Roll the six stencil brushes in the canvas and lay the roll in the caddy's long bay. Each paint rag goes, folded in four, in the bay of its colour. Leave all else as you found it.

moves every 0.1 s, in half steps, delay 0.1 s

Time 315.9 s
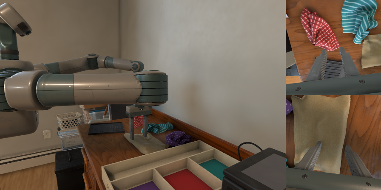C510 R495595456500600500412500452065e505515373 L489569523500600500553500415036e407494548

R496512500
R497512501
R497512501
R497512501
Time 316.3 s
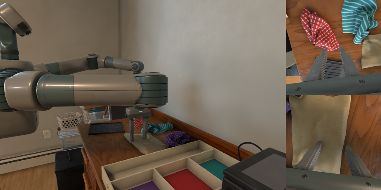C510 R495598456500600500412499452065e505517373 L489569523500600500553500415036e407494548

R498512499
R498512499
R498512499
R498512499
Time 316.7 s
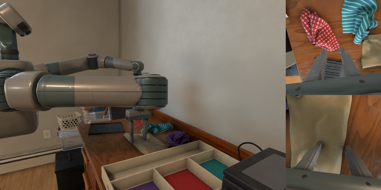C510 R494600456500600500412500452065e505518373 L489569523500600500553500415036e407494548

R498514499498500499500
R496512498
hold
hold
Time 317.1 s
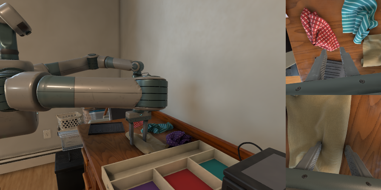C510 R494602456500600499412500452065e505519373 L489569523500600500553500415036e407494548

R497500501
hold
hold
hold
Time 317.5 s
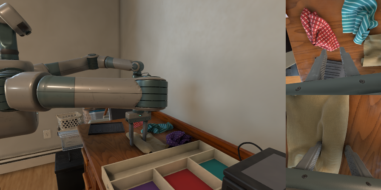C510 R494603456500600499412500452065e505519374 L489569523500600500553500415036e407494548

hold
R505498503
R511498508
R510498508
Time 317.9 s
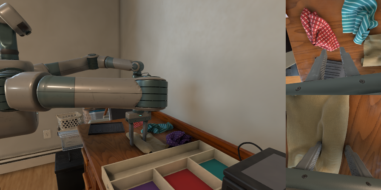C510 R495603456500600499412500452065e505519374 L489569523500600500553500415036e407494548

hold
hold
hold
hold
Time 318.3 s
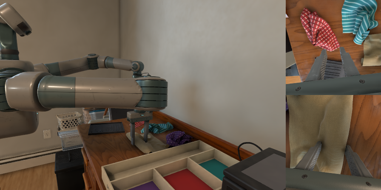C510 R496603457500600499412499452065e505519374 L489569523500600500553500415036e407494548

hold
R500498500502500501497
hold
R498498499500500500497
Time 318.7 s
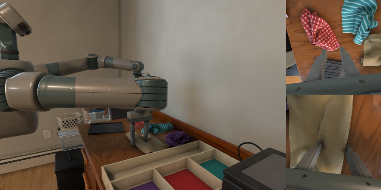C510 R496602457500600499412499452062e505520374 L489569523500600500553500415036e407494548

hold
R497500501500500500497
hold
R498500499500500500497
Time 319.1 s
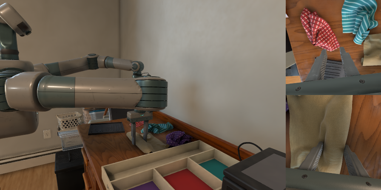C510 R496602457500600499412499452056e505520374 L489569523500600500553500415036e407494548

hold
R498498499500500500497
hold
R498498499500500500497
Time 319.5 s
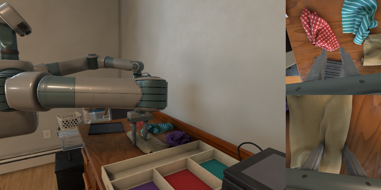C510 R496602457500600499412499452051e505520374 L489569523500600500553500415036e407494548

hold
R497500501501500498497
hold
R497498501500500500497
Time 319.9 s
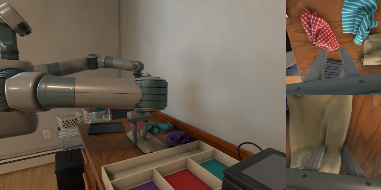C510 R496602457500600500412500452045e505520374 L489569523500600500553500415036e407494548

R498498499
R498498499500500500497
hold
hold
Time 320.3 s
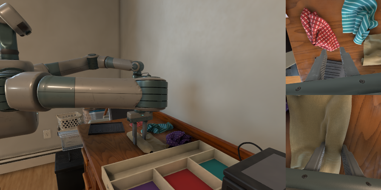C510 R496602457500600500412500452043e505520374 L489569523500600500553500415036e407494548

hold
hold
hold
hold
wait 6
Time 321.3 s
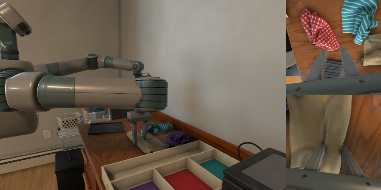C510 R496602457500600500412500452043e505520374 L489569523500600500553500415036e407494548

hold
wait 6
R491494495
R485490490
R476480485
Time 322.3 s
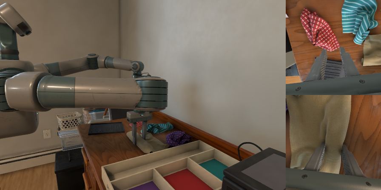C510 R495602457500600500412500452043e505520374 L489569523500600500553500415036e407494548

R470472479500502500500e500480488 Le504504497
R466460475500504500500
R465454472500506500497
R475450475500512500500
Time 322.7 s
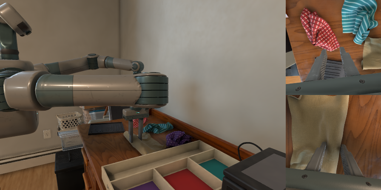C510 R490597453500600500412500453040e505516370 L489569523500600500553500415036e407494548

R484452480500520500500
R499500502500500500500
hold
hold
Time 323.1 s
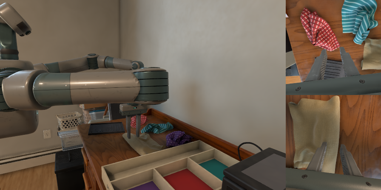C510 R489593451500600500410500456037e505514368 L489569523500600500553500415036e407494548

R499502502500498500504
R496498498
R496498498500500500497
R498498499500498500495 L498498499500500500496
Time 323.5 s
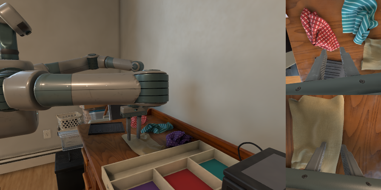C510 R489594451500600500411500455041e505514368 L489569523500600500553500415036e408494548

R503494499500494500500 L500500496
R508488498500488500500 L504504489
R515480494500478500500 L509508480498498499500
R520474493500470500500 L512510474
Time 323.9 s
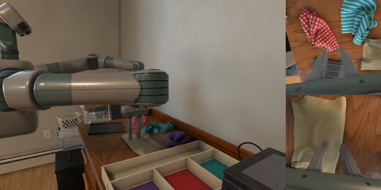C510 R490592450500600500414500449036e505514367 L490570521500600499553500415032e409494547

R525470491501462498500 L515512469498498499500
R525470491501458498500 L515514465496498498500
R528476490500456500500 L516516463497496496500
R528484490498456499500e498490495 L516516463
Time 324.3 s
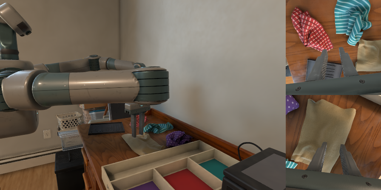C510 R495587449500600501430501429036e504512364 L493572515501600498555498416032e412497544

R530492491500456500500 L517518461498498499500
R529496493501456498500 L516518459496498498500e525512475
R531496494503456499500 L515518460496496498500
R531498494503454499500 L511518463
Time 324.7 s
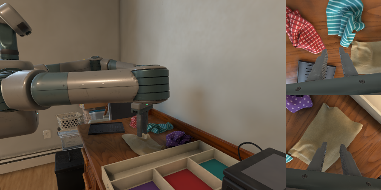C510 R500586448500600501450501414036e504511362 L497576509502600497556496417032e415498541

R531498494503454499500 L510518465496498498500
R531498494503456499500 L513518464496498498500
R530500496505456498500 L514518462497498496500
R531502494505456498500 L512520461497498496500
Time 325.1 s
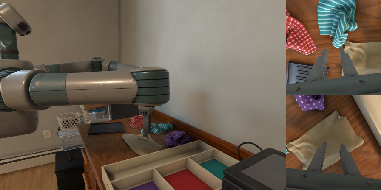C510 R506586447500600503476503403036e504512360 L499579502503600495557494418032e418500537

R531502494503456499500 L510520462496498498500
R530502496503456499500 L510520462496498498500
R530502498503454499500 L510520462496498498500
R531504497503454499500 L507520463495498497500
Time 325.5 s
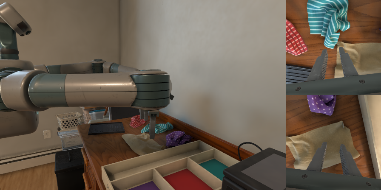C510 R513587445498600506509506401036e504514357 L502584494504600493558492419032e422504533

R532504495503456499500 L504520459e512514482
R531506494503456499500 L503520461497498496500
R528506495504460497500e501506503 L504518463497498496500
R524506497504464497500e500504500 L503516470496498498500
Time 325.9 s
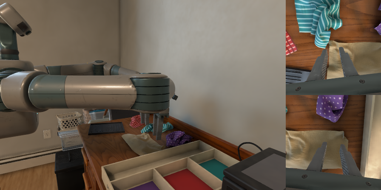C510 R519588445497600507533507406036e504515357 L503587488505599491559490420032e424506531

R519506499503472499500 L502514476496498498500
R514504499503478499500 L499510481
R507502499 L500506488
hold
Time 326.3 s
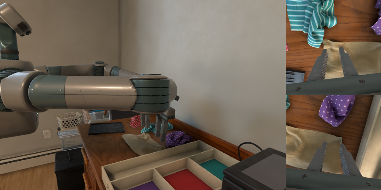C510 R523590444496600508550509414036e504516357 L504590483506599490560488421032e425508529

hold
R497498501498500499500
hold
hold
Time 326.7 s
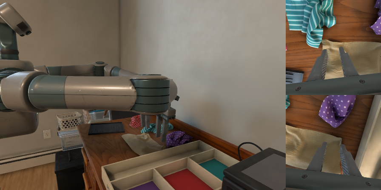C510 R523590444496600508550509414036e504516357 L504590483506599490560488421032e425508529

R498498499500500500500
hold
R500498500500502500497 L497498501500504500504
R504500502498508499500 L503498504502510501500
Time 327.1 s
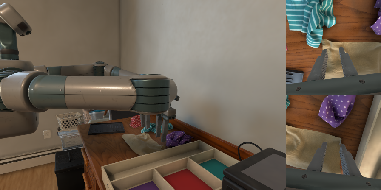C510 R523590444496600508550509414034e504516357 L504590483506599490559488420036e425508529

R509504505496518498500 L508500507506520501497
R515508506495526497500 L513506509508530502500
R516514504493530496500 L513512509510536503500
R514518503490532497500 L512516511510538503500
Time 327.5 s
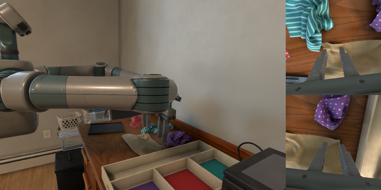C510 R526591445498600505537505407033e504517360 L506591484503600493546492411033e428510525

R510522503492532498500 L509520509511538504500
R504524505493528496500 L505522507511536504500
R503528504495520497500 L503526504508530502500e516518470
R500532500 L499532502504518500500e510520482
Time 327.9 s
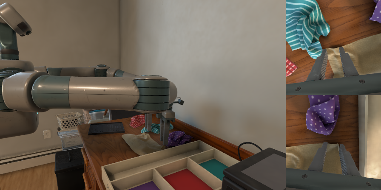C510 R527595445500600501521501402033e504518363 L508595485500600498526498404033e430512520

R498534499 L497536501e506520489
R497530501501502498500 L496536498e505524491
R497520501 L498526499501500498500e504520493
R496510500
